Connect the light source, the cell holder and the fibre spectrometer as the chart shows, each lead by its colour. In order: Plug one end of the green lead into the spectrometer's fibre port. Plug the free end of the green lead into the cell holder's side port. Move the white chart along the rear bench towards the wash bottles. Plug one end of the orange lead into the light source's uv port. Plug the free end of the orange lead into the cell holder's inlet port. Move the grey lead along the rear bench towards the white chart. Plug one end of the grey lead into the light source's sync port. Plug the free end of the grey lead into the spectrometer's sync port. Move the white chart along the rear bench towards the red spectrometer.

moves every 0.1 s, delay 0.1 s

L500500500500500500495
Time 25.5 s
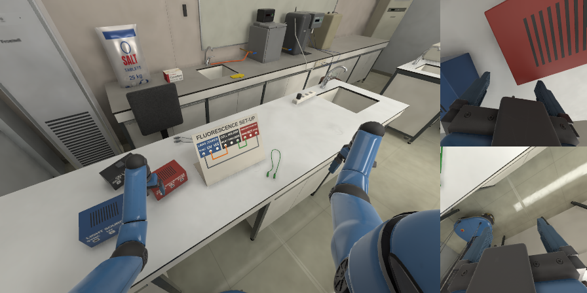C543 R644659371500600500598500520094e596617309 L418684353500600500598500520094e434643277 E489543

R497501501500497500500 L501499495
R493503502500493500493 L503498487500500500483
R486506503500486500500 L508497473503500501500
R479509505500478500500 L513496460509500502500
R472512507500473500494 L513496449511500502486
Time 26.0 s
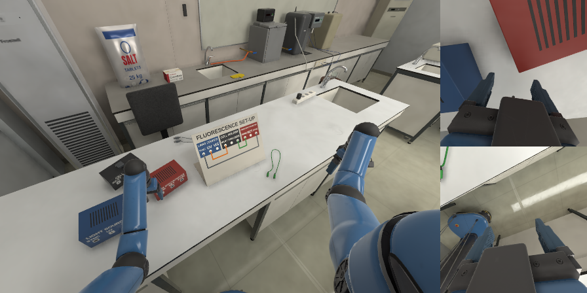C543 R638662373500600500592500540087e593620309 L421683342498600506598500520077e437650264 E489543

R468512508500470500500 L511497442509500501500
R467513509500469500494 L505499439505500501485
R467515510500468500500 L498502438502500501500
R468516511500468500494 L493504440500500501487
R469515511500468500500 L489504444499500501500
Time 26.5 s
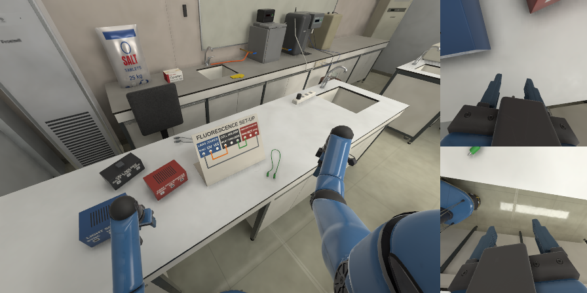C543 R620670379500600500553500585069e583626310 L423682310496599516598501520036e443659230 E489543

R469514510500469500493 L490503454498500501495
R469514510500469501500 L493503466
R468514510500468501494 L496502480
R468514510501468500500 L498501492
R468514510501468500494 L499500499499499500500
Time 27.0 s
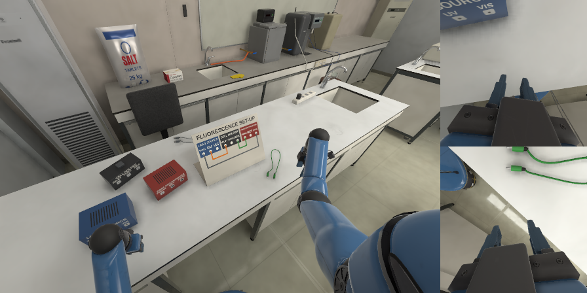C543 R602678384500600500494500600056e574630311 L419683294495599515598502520031e448658217 E489543

R468515510500468500500
R467515510500468500494 L500500500499500500500
R467514510500469500500
R468513510500469500494
R469512510500468500500
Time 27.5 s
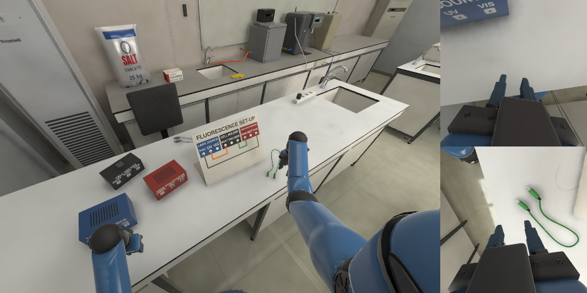C543 R585686390500600500438501579038e566630313 L419683294495599514598502520031e447658218 E489543

R470512510500469501495
R471513509500471501500
R476511507501476500500
R483507504501483500500
R490504501500491500500
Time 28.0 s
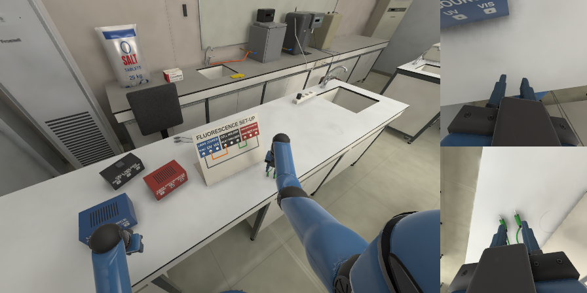C543 R571692394500600500408500540033e559629315 L419683294495599514598502520031e448658218 E489543

R496501500500497500500
R500499500501499500503
hold
hold
R500500499
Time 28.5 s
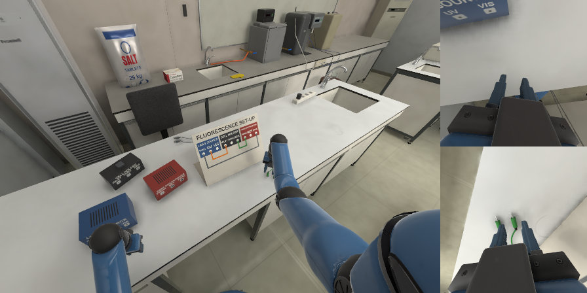C543 R570692394500600500407500537035e559629315 L419683294495599514598502520031e447658218 E489543

R500500499499501500496
hold
R500500500500500500500
hold
hold
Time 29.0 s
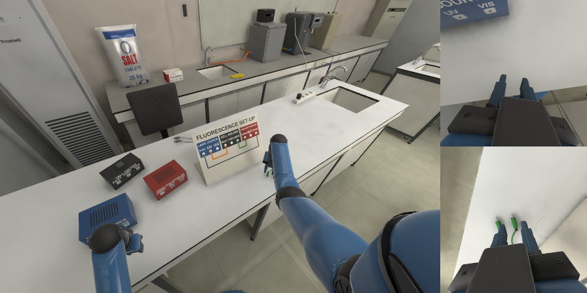C543 R570692394500600500407500537031e559629315 L419683294495599514598502520031e447658218 E489543

R500499500
hold
hold
R500499500
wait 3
R501509504500497500500
R502519507500494500500
R502520505
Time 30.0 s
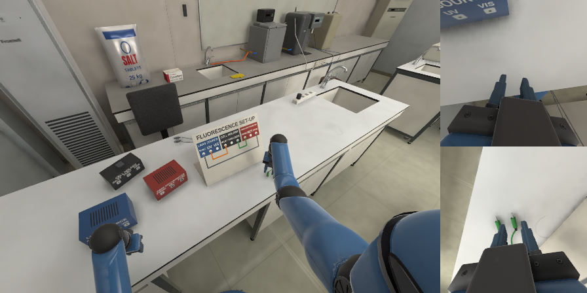C543 R570695396500600500406500534031e559626318 L419683294495599514598502520031e448658218 E489543

R500516502
R499509501
R499502500501500500469
R500500499
hold
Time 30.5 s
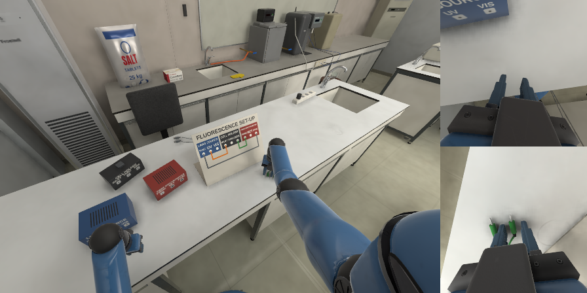C543 R570701396500600500405500532031e559624319 L419683294495599514598502520031e447658218 E489543

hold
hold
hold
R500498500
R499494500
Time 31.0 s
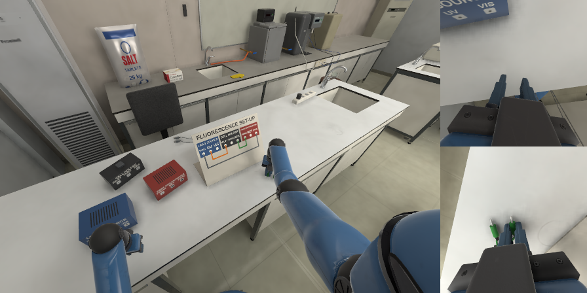C543 R570701396500600500405500532011e559624319 L419683294495599514598502520031e447658218 E489543

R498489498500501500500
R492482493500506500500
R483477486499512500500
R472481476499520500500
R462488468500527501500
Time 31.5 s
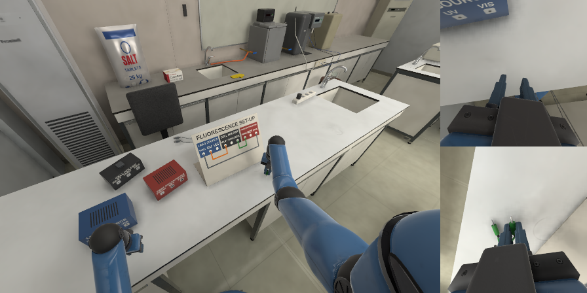C543 R565692392500600500410500545012e555634310 L419683294495599514598502520031e447658218 E489543

R457494464500532501500
R456497463499534500500
R455500462499534500500
R454500461499534501500
R453498461499534501500
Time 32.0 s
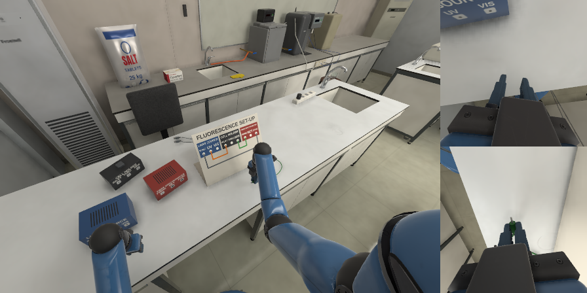C543 R541690373500600501452499588011e546647292 L419683294495599514598502520031e448658218 E489543

R453497463499535500500
R451498468499535500500
R448499475499534501500
R445499481499534501500
R442500485500534501500
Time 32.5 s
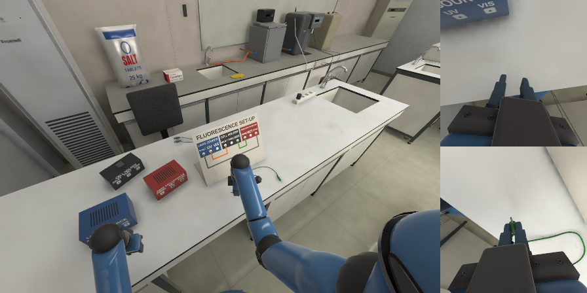C543 R514688356500600500515500599011e537651283 L419683294495599514598502520031e447658218 E489543

R440499488500534500500
R440498490500534501500
R442497492500533501500
R446498492500530501500
R459498493500523501500
